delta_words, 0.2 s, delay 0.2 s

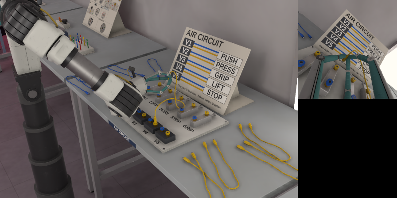R 35 795 1639, 82 13 56, 58 -16 -80, 5, tips 0 -12 198, 5 5 197, -4 5 197. Base. Camera 902, -3 48 88, 100 7 0

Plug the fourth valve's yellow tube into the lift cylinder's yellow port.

R down 14 away 1 tipaway 0 open 7t500519494i482486491m516487492 B500500500
